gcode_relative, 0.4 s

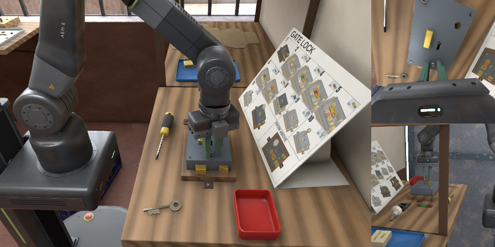R 476 -54 71, 2 -1 -100, 93 37 1, 18. Camera 436 -558 537, -4 80 -60, 100 4 -1

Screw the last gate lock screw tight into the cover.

G91 G1 X0.4 Y0.0 Z-0.1 A-0.5 B0.8 C51.4 S18.0
